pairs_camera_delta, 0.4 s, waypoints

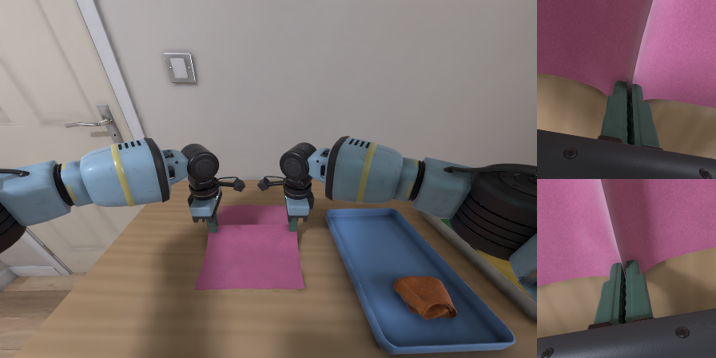R 69 135 516, 0 84 54, 0 -54 84, 2. L -157 138 516, 0 85 53, 1 53 -85, 2. Base. Head 0 32. Camera 1197, 0 -85 -53

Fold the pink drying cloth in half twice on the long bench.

R: position x=+1 y=-43 z=-28 rotation rx=+1.6 ry=-0.1 rz=-0.1 grip=-2 | L: position x=-2 y=-44 z=-27 rotation rx=+2.1 ry=+0.0 rz=+0.0 grip=-2 | base forward=+0 left=+0 turn_left=+0.0
